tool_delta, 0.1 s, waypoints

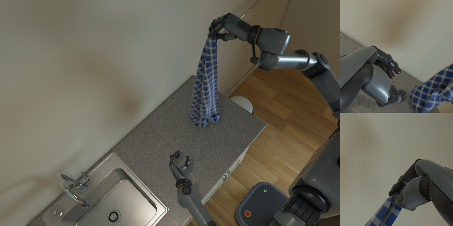R 91 615 690, -70 60 40, -52 -80 29, 0, tips 14 39 124, 24 48 124, 6 51 126, -13 48 121. L -58 1190 432, 44 22 87, 89 3 -45, 36, tips 17 -21 123, 26 -73 125, 6 -73 124, -15 -73 121. Camera 2276, -9 86 50, 99 11 0

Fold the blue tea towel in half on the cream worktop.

R502513494498500500500t507534483i498481490m500487493r500500500 L502498508504509496501t500500500i500500500m500499499r500500500
